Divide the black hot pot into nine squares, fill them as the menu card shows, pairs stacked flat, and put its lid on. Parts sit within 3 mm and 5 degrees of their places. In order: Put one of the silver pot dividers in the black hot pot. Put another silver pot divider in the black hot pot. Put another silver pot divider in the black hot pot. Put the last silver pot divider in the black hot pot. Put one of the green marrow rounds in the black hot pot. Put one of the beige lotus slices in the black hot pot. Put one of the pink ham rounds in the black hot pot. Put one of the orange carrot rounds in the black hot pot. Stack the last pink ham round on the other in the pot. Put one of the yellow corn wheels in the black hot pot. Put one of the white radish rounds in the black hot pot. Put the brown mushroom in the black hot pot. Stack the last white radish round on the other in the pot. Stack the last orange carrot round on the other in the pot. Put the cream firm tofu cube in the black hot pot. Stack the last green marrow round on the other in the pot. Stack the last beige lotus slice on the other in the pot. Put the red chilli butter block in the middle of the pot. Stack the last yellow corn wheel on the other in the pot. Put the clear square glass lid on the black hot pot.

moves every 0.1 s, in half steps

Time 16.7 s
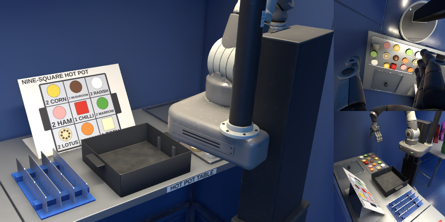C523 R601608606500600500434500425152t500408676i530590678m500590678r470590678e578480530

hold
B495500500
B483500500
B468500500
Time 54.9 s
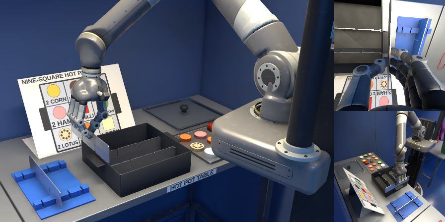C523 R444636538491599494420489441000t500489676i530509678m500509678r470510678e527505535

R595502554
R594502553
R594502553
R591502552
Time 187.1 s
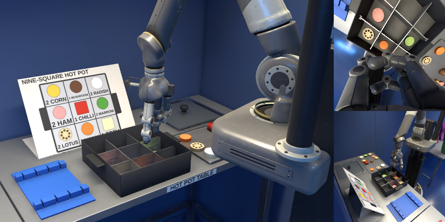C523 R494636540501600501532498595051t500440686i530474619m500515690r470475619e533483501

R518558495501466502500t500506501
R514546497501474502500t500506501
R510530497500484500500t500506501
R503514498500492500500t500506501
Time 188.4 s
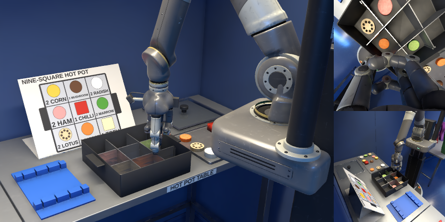C523 R497645539501600502515498599031t500460687i530474619m500515690r470475619e528487507

Rt500503500
Rt500503500
Rt500503500
Rt500503500
Rt500503500
Rt500496500
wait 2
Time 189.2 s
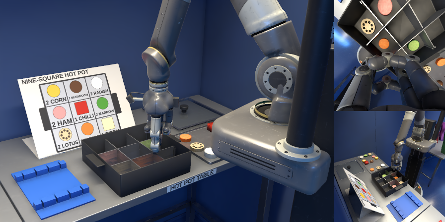C523 R497645539501600502515498599029t500462687i530474619m500515690r470475619e528487507

Rt500496500
Rt500496500
Rt500496500
Rt500496500
Rt500496500
Rt500496500
Rt500496500
Rt500496500
Rt500496500
Rt500496500
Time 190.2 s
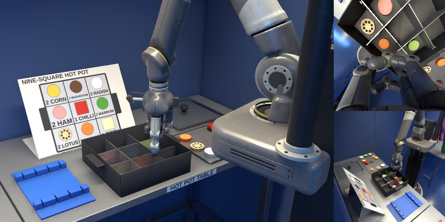C523 R497645539501600502515498599039t500452687i530474619m500515690r470475619e528487507

R498502501
R489510501t500497500
R478520501t500497500
R473538501t500497500
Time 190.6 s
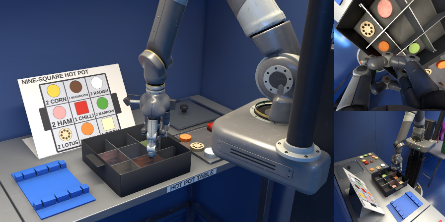C523 R494648540501600502515498599042t500449687i530474619m500515690r470475619e526489508

R476554502t500497500
R485560502t500497500
R496558500t500497500
R502548499t500497500
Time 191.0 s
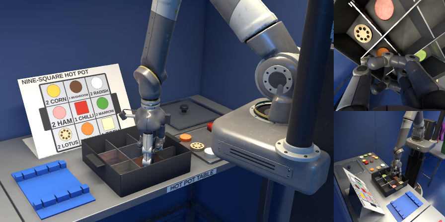C523 R491661540501600502515498599046t500445687i530474619m500515690r470475619e516499514

R502536499t500497500
R500526500t500497500
R500520500
R500512500t500497500
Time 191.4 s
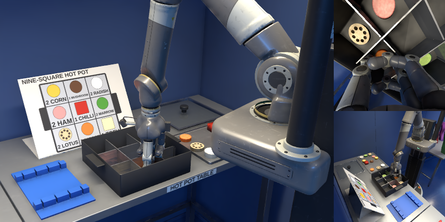C523 R491667540501600502515498599049t500442687i530474619m500515690r470475619e513503517

hold
Rt500497500
hold
R500500500t500498500
R500506500t500498500
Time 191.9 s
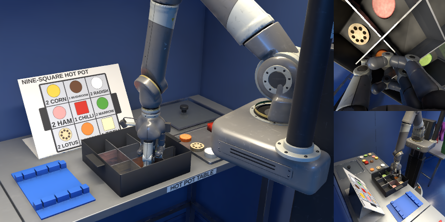C523 R491667540501600502515498599053t500438687i530474619m500515690r470475619e513504517

R500514500
R500518500
R502516499t500497499
R502510499
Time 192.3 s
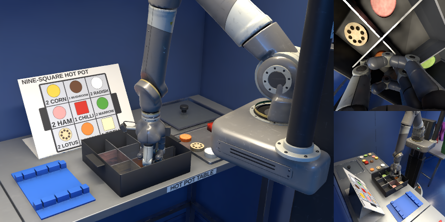C523 R491671540501600502515498599054t500437687i530474619m500515690r470475619e511506519

hold
hold
Rt500499500
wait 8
R499500503
R500500504
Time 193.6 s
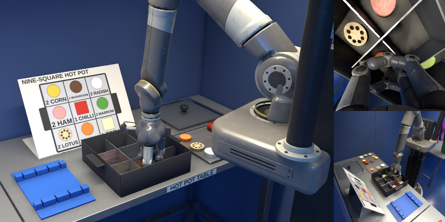C523 R491671540501600502515498599055t500437687i530474619m500515690r470475619e511507519

R501500506
R501500506
R501500506
R499500507
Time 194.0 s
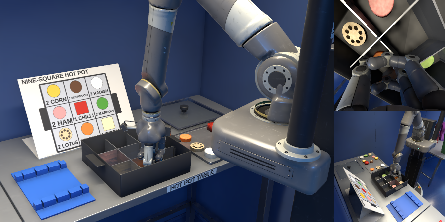C523 R492671541500600502515498599055t500436687i530474619m500515690r470475619e512507520

R499500507
R501500506
R501500506
hold
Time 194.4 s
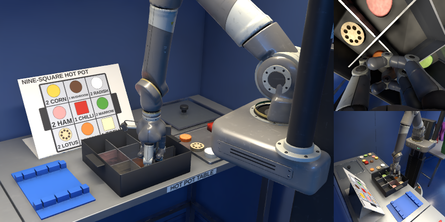C523 R492671542500600502515498599053t500436687i530474618m500513690r470474619e512507520

Rm499503500r500500501
Rm499503501
Ri501500500m499504501
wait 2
R498500505r500501500
R499500507m500501500
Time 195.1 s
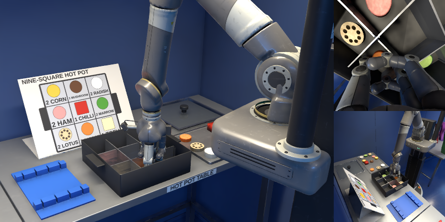C523 R492670542501600502515498599054t500436687i530474618m500514690r470474619e512507520

R499500507
R499500510
Rm500505501r500500501
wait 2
R498492505
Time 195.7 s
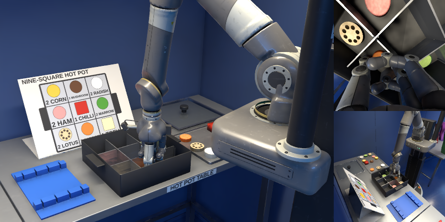C523 R492670542501600502515498599049t500436687i530474618m500508689r470474619e512507520

R498480505m500504501
R499460503
R499442503
R500420500
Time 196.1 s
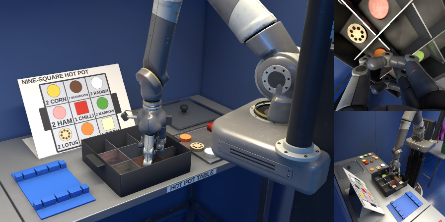C523 R492660543500600502515498599052t500436687i530474618m500512690r470475619e516500517

R500408500e555438462
R500422500
R500448500
R498474501
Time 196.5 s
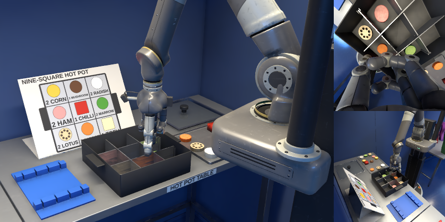C523 R492645543500600502515498599053t500436687i530474618m500512690r470475619e526490510

hold
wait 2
Rt500498500
hold
hold
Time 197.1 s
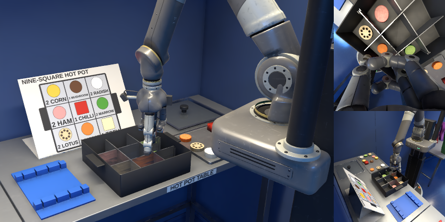C523 R492645543501600502515498599054t500435687i530474618m500512690r470475619e526489509

hold
Rt500498499
hold
Rt500498499
Rt500498499
Rt500498499
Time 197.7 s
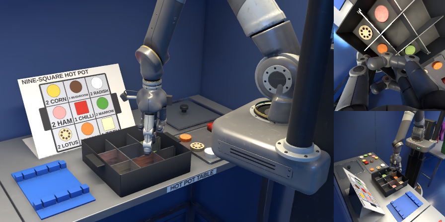C523 R492645543501600502515498599056t500433685i530474618m500512690r470475619e526489509

Rt500498499
Rt500498499
Rt500498499
R503500501t500497499
R517500509500506500500t500497499
R537502521500512500500t500497499
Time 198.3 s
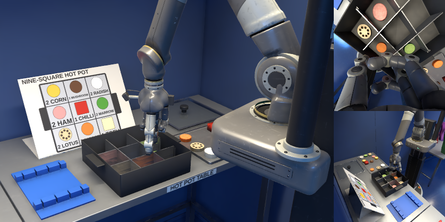C523 R494645544501600502518498598059t500430684i530474618m500512690r470475619e527489510

R564502535500520500500t500497499
R584502547500528500500t500497499
R593502551500530500500t500497499
R593504551500530500500t500497499
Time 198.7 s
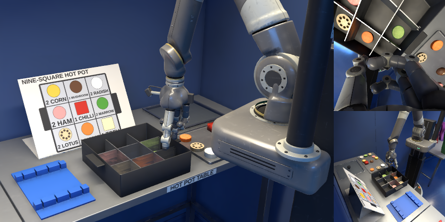C523 R513646555501600502538498593062t500427683i530474618m500512690r470475619e534488515

R593502551500530500500t500497499
R593500551500532500500t500497499
R593498551502532499500t500497499
R593498551502530499500t500497499
